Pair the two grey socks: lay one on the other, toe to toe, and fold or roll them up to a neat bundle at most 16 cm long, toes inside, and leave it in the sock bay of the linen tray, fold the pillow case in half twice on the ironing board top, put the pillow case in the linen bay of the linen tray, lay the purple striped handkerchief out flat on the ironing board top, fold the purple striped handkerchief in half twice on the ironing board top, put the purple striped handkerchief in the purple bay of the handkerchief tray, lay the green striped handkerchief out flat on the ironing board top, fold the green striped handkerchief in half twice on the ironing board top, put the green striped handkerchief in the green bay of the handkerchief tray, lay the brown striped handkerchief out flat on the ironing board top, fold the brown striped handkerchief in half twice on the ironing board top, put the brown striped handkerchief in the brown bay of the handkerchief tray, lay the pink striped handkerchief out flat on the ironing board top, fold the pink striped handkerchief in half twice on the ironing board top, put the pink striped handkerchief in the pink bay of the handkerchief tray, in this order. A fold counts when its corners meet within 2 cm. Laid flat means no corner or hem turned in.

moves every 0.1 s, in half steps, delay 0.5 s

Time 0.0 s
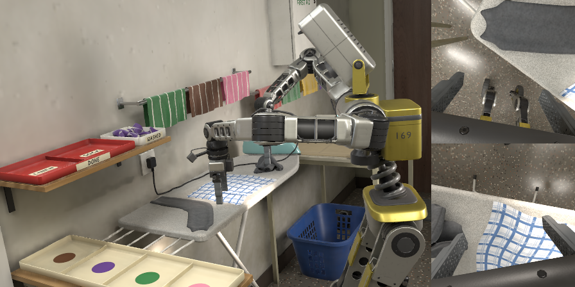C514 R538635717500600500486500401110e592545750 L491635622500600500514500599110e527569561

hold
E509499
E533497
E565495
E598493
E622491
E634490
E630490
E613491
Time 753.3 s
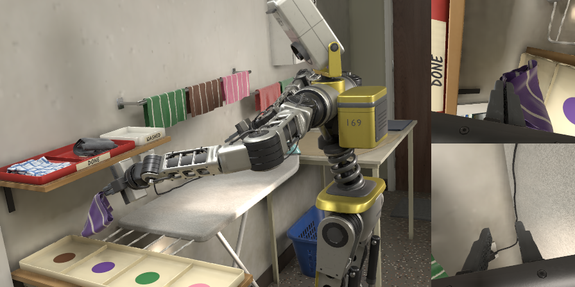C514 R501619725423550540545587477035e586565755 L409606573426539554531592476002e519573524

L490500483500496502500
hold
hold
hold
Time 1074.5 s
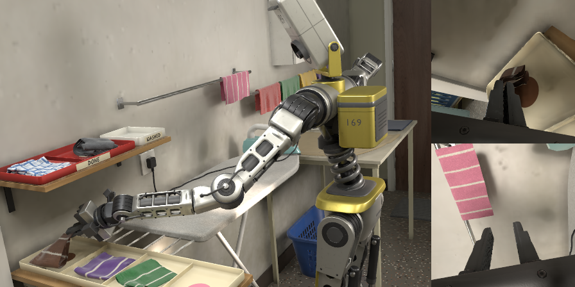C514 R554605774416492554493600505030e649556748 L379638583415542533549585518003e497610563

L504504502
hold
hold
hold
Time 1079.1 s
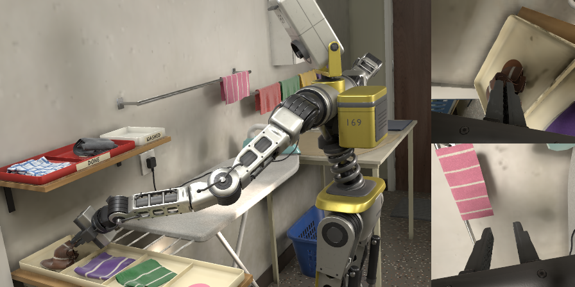C514 R554605774416492554493600505030e649556748 L382644578425556537559581497003e495605561

hold
L496490500504500504500
L494478499505498509500
L494468497509498513500
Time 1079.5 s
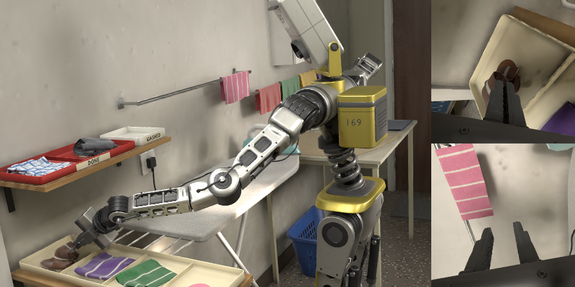C514 R554605774416492554493600505030e649556748 L383645579427558536560580495003e495605561

L490460495510498515500
L488460495510498515500
L487462495512496515500
L488466495512494515500
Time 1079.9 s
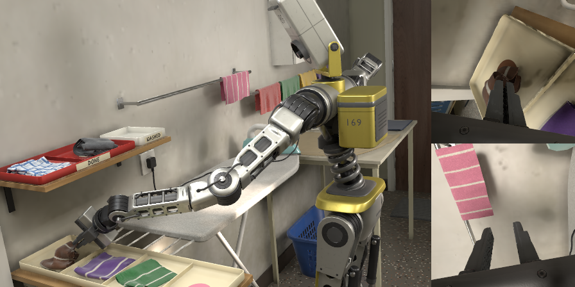C514 R554605774416492554493600505030e649556748 L382644579425555537558581497003e495606560

L490470495512492515500
L489472493513492513500
L487472493513492513500
L485470492513492513500
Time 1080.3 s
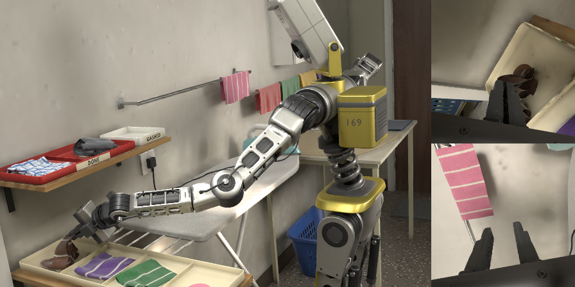C514 R554605774416492554493600505030e649556748 L380635578419544539549587504003e497607559

L485474490511492513500
L489480493509492511500
L492488495507494507500
hold
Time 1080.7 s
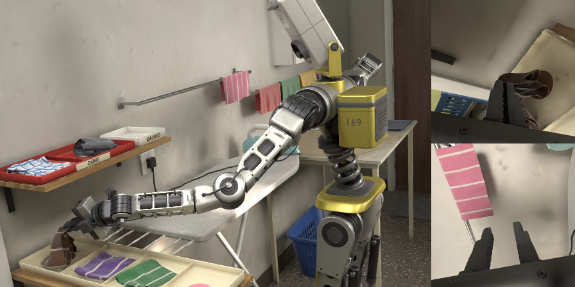C514 R554605774416492554493600505030e649556748 L378628576413531538539591515003e497609560

hold
hold
hold
hold
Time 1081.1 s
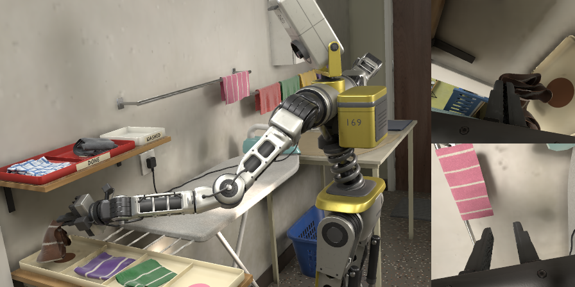C514 R554605774416492554493600505030e649556748 L375623575408520535530592524003e497610563

hold
hold
B504500500
B516500500
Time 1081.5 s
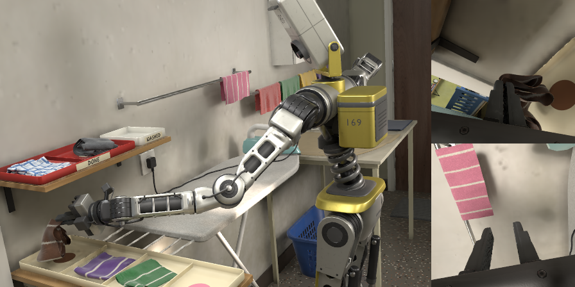C514 R554605774416492554493600505030e649556748 L375623575408519534529592525003e497610563

B529500500
L494504503500500500500 B533500501
B524500501
hold
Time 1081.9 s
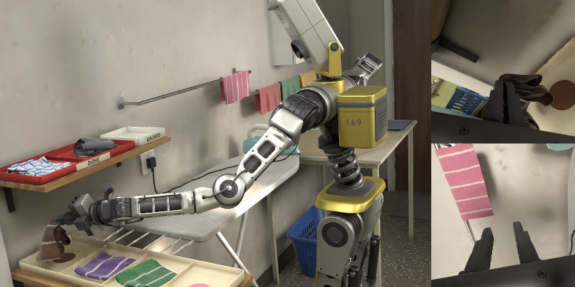C514 R554605774416492554493600505030e648556748 L375623575408519534529592525003e496610563

L506494497
R504498496
hold
hold
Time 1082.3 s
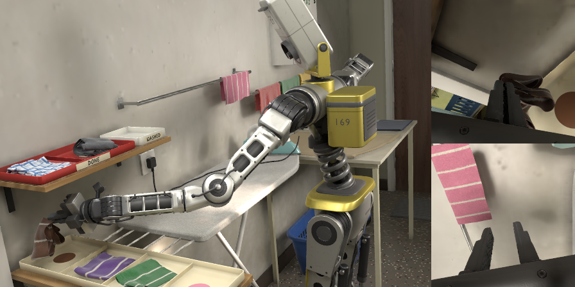C514 R544606781416492553493600504030e638556755 L364624581408520534529592525003e486610570

hold
hold
hold
hold
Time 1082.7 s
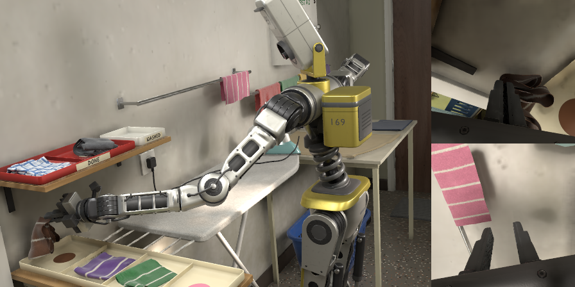C514 R544605781416492553493600505030e638556755 L364623581408519534529592526003e486610570

hold
hold
hold
hold
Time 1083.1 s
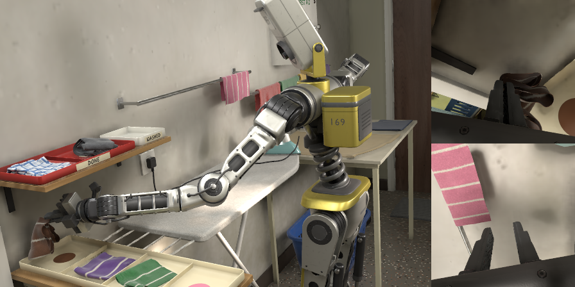C514 R544605781416492553493600505030e638556755 L364623581408519534529592526003e486610570

hold
hold
hold
hold
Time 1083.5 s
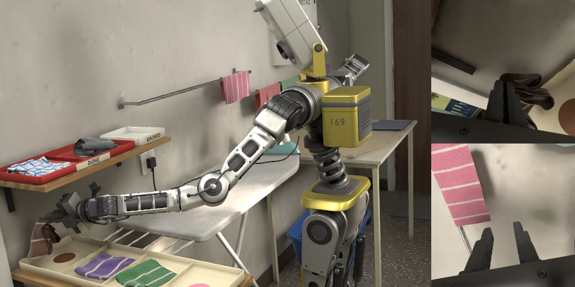C514 R544605781416492553493600505030e638556755 L364623581408519534529592526003e486610570

hold
hold
hold
hold
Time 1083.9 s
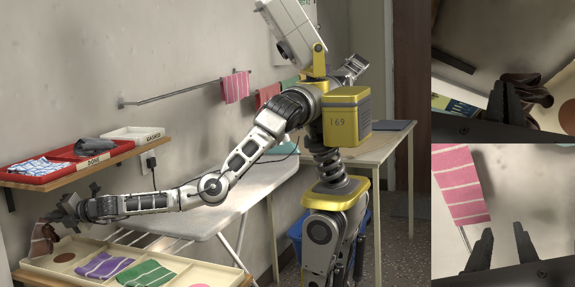C514 R544605781416492553493600505030e638556755 L364623581408519534529592526003e486610570

hold
L498498500504498498500
L496496498509498495500
L494496497513496493500
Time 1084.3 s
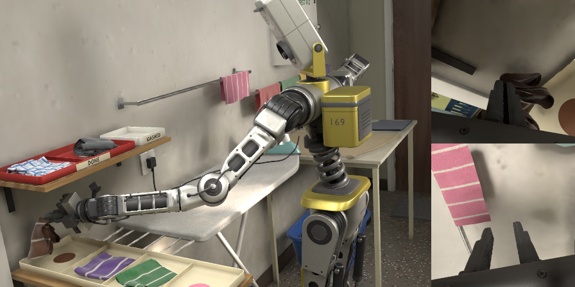C514 R544605781416492553493600505030e638556755 L364623581408519534529592526003e486610570

L492500499515494492500
L492502499517494490500
L494500499517496490500
L496502500517496490500
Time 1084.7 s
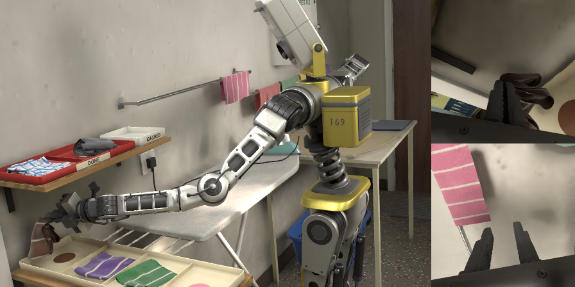C514 R544605781416492553493600505030e638556755 L364623581408520534530591529003e486609570

L498502500515494490500
L498502500515494492500
L498502500517496492500
L498502500517496490500
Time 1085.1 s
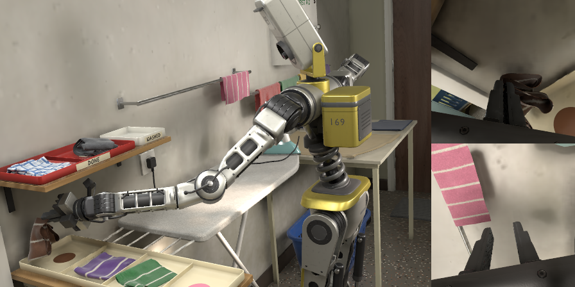C514 R544605781416492553493600505030e638556755 L362623581408522533535584541003e484607571

L500504500517494490500
L500504500515494490500
L502504500513496489500
L504508500507500487500
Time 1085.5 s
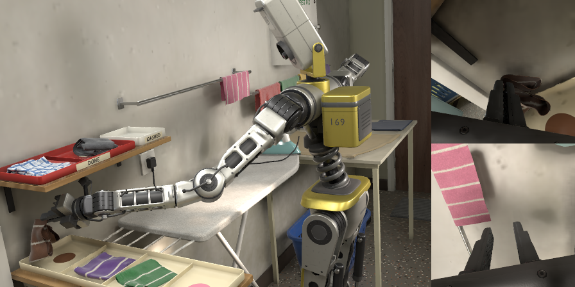C514 R544605781416492553493600505030e638556755 L362623580409524532539575553003e483606571

L508514503500502482500
L510516503498504482500
L514518503496504481500
L518520504494508485500
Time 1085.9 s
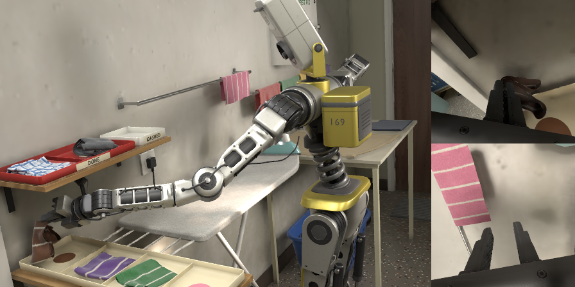C514 R544605781416492553493600505030e638556755 L362624581410528532542565563003e483606570

L519516506491510489500
L517512506493508491500
L514508503495506493500
hold
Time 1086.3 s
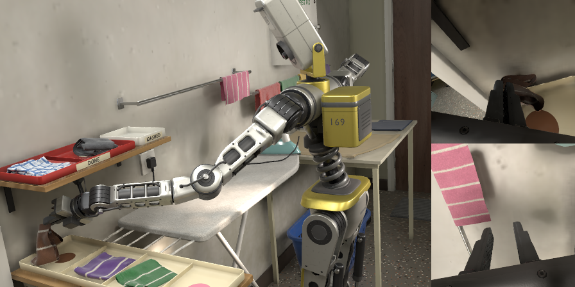C514 R544605781416492553493600505030e638556755 L364627581415541534552559561003e482603568

hold
hold
hold
hold
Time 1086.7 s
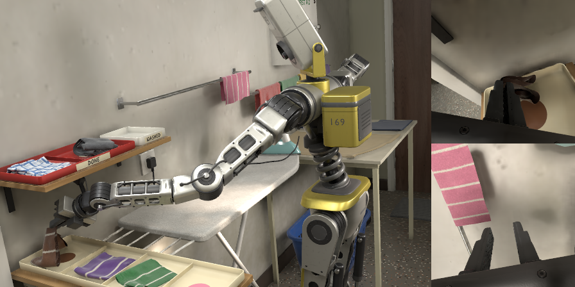C514 R544605781416492553493600505030e638556755 L368630582420548536560559555003e483603566

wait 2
L506502501498502500500
L512504499496504498500
L516506498494506495500
L521506496493508493500
L522508498491510493500
L522510500491512493500
L522514500489512493500
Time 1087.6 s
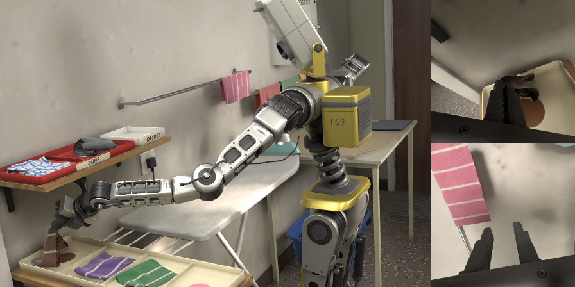C514 R544605781416492553493600505030e638556755 L369631582421549537561559553003e484603565

L520514498489512495500
L514512498492510495500
L508508499494506495500
hold
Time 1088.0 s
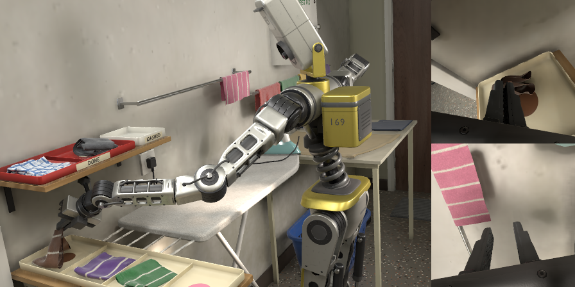C514 R544605781416492553493600505030e638556755 L373633582426555539567559545003e486603562

hold
L500500500
hold
hold
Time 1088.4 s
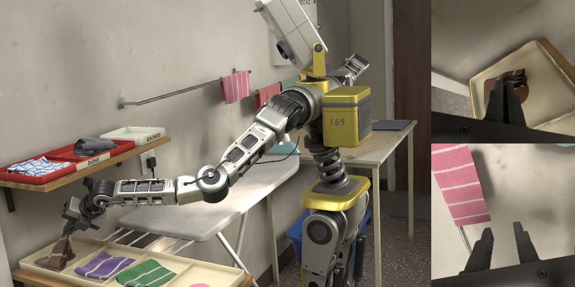C514 R544605781416492553493600505030e638556755 L377635582431561540573559536003e487602560

hold
L504502500498502500500
L510506501494506499500
L516508502492508499500
L520508504490510499500
L520510502488510497500
L518512502488510497500
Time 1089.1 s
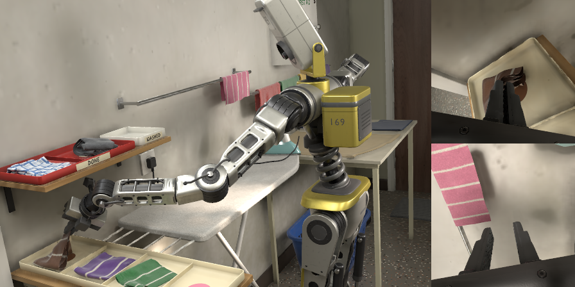C514 R544605781416492553493600505030e638556755 L377636582432562540573559534003e487602560

L516512504488510499500
L513510505488512499500
L513512505488510499500
L513512505488510499500
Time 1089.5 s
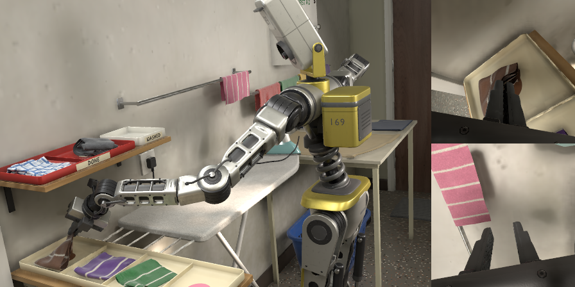C514 R544605781416492553493600505030e638556755 L381637582435565540576560525003e489602557

L515512508488510499500
L513512507488510499500
L509510507490508499500
L506506505494506499500
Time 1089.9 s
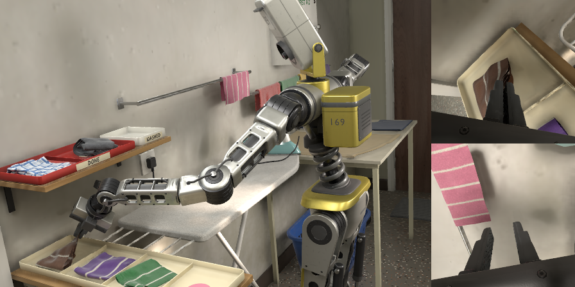C514 R544605781416492553493600505030e638556755 L384640583439569539578561514003e490602556

hold
hold
hold
L502504502498500502500
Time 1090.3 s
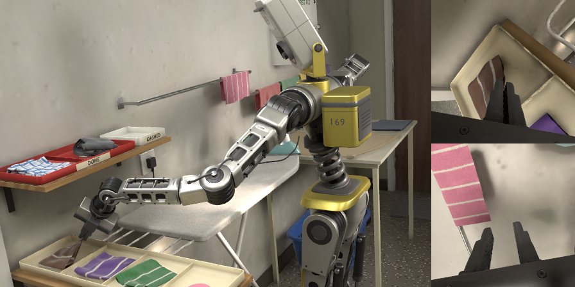C514 R544605781416492553493600505030e638556755 L387643585443573536579561502003e490602555

L503508506496502504500
L505512509496504504500
L505514511496504504500
L507516509493504505500
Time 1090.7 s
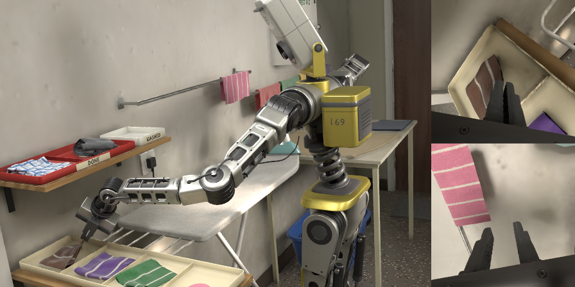C514 R544605781416492553493600505030e638556755 L388643585444574536579561500003e490602555

L507516507493506505500
L505514509495506506500
L505516511495504508500
L505516511495504508500
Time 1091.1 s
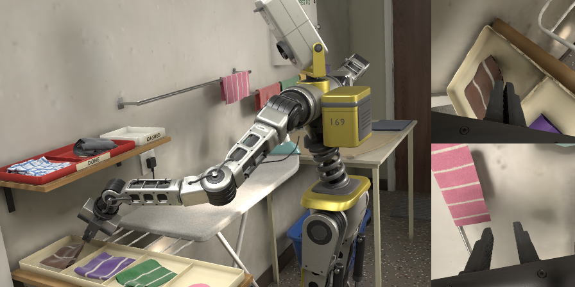C514 R544605781416492553493600505030e638556755 L388645587442574535578563496003e491603555

L505514509495506508500
L503512508495504506500
L501508506496502504500
L500504502
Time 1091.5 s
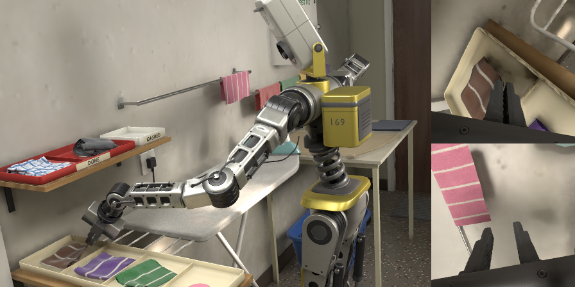C514 R544605781416492553493600505030e638556755 L390649589440572534574566490003e493605554

L500502500
hold
hold
hold
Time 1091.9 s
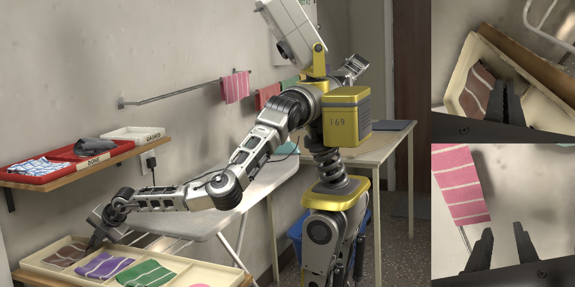C514 R544605781416492553493600505030e638556755 L390652590438571533571569485003e494606554

hold
L500502500
hold
L500502500
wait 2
L498498500500500500506
L496496502500500500513
L494494501
L496494502
L498494502
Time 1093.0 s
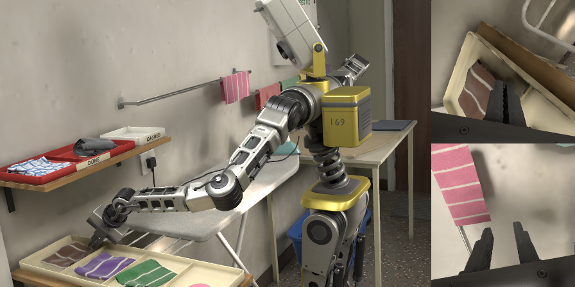C514 R544605781416492553493600505030e638556755 L391652590438571533571569485003e494606554

L498496502
L501498506
L505498511
L507494513
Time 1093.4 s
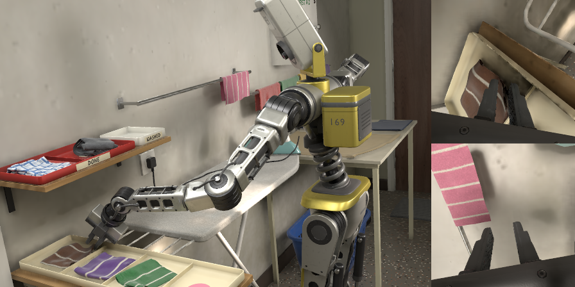C514 R544605781416492553493600505030e638556755 L390651591438571533571569485016e494606555

L505488513
L506484515
L509480513500500500504
L513474511
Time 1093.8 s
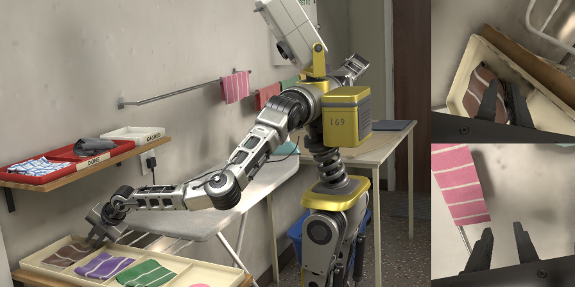C514 R544605781416492553493600505030e638556755 L390650592438571533571569485016e494606555

L517468508500500502506
L526464501501500506500
L531458491503498512504
L538460480500496514500
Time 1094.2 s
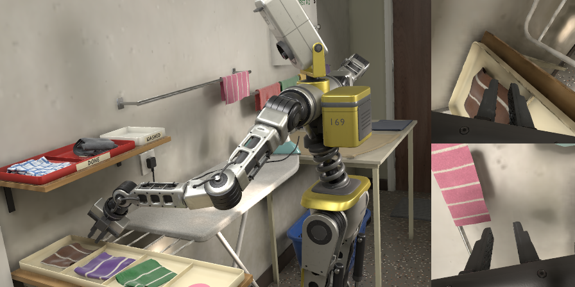C514 R544605781416492553493600505030e638556755 L391647595438571533571569485018e494605554

L543466474500496514500
L534478480499496512500
L524490484499498508500
L511496491
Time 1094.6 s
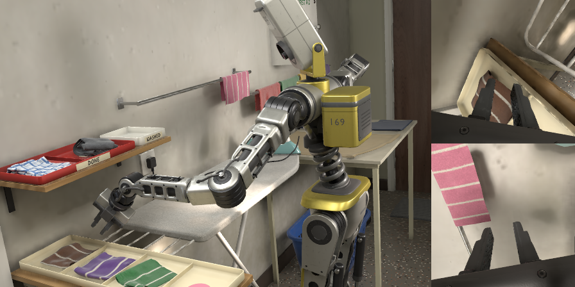C514 R544605781416492553493600505030e638556755 L397639595434567533567573486028e499601546

L502500496500500500505
hold
hold
L500500500500500500497
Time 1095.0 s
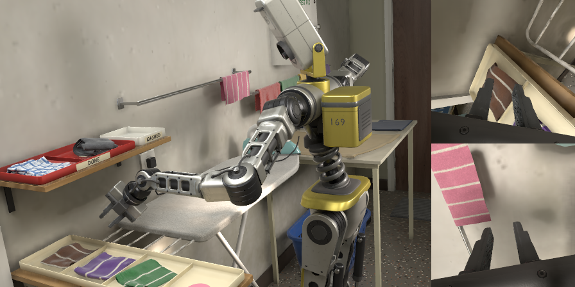C514 R544605781416492553493600505030e638556755 L405633590427561531561578488028e508598539

hold
hold
E498502
E482516
E453542
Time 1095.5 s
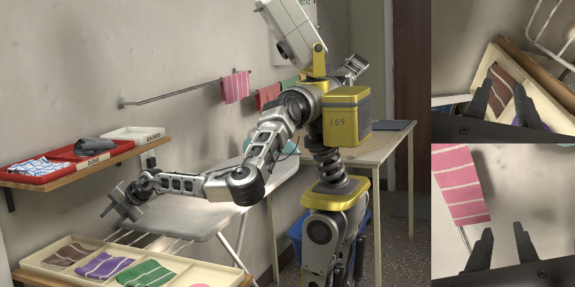C514 R544605781416492553493600505030e638556755 L405633590427561531561578488033e508598538

E420573
E392597
E379609
E383605
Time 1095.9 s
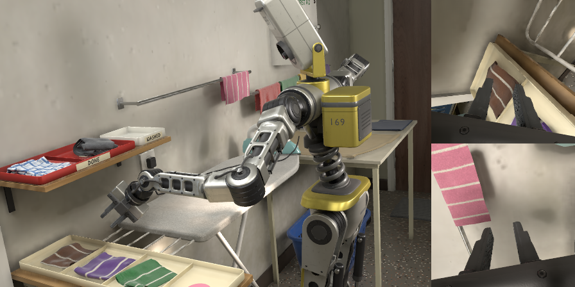C514 R544605781416492553493600505030e638556755 L405633590427561531561578488030e508598538

E404587
E438556
hold
hold
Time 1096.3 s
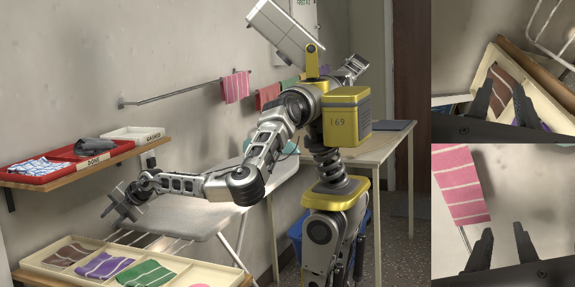C514 R544605781416492553493600505030e638556755 L405633590427561531561578488030e508598538

hold
hold
hold
hold
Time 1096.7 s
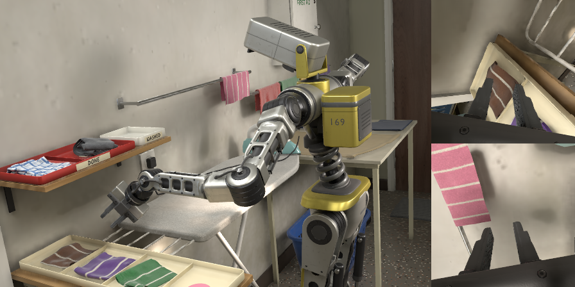C514 R544605781416492553493600505030e638556755 L405633590427561531561578488030e508598538

hold
E493487
E479460
E461427
E445397
E435378
E433374
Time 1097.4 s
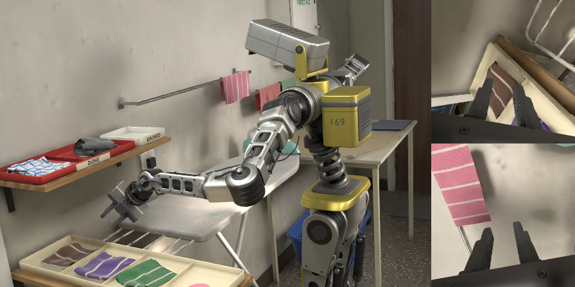C514 R544605781416492553493600505030e638556755 L405633590427561531561578488030e508598538

E440386
E454414
E473449
hold
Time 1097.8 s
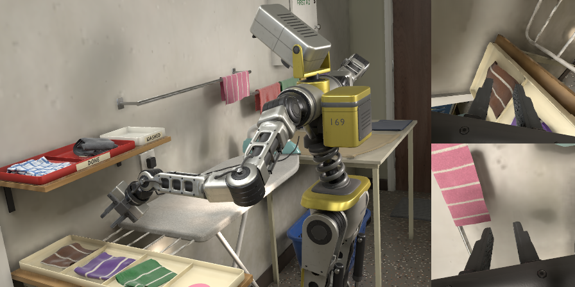C514 R544605781416492553493600505030e638556755 L405633590427561531561578488030e508598538

hold
hold
hold
hold
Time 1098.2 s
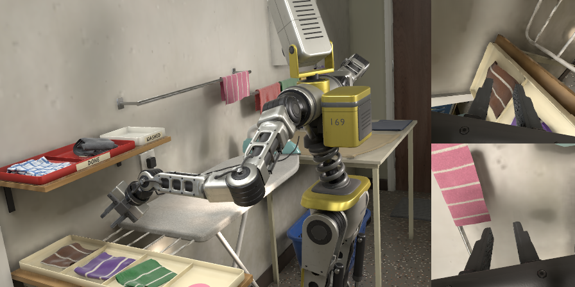C514 R544605781416492553493600505030e638556755 L405633590427561531561578488030e508598538

hold
L520494510500502504500
L542486518502506510504
L562480528504510515500
L576474537505512518500
L581470544506512520500
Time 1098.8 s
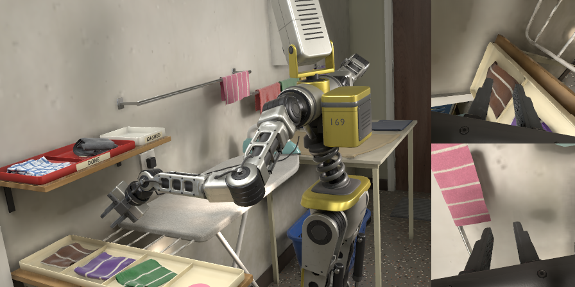C514 R544605781416492553493600505030e638556755 L405633590427561531561578488030e508598538

L579468549505512522500
L569472560505512522500
L560480569507512521500
L550482575508510520500
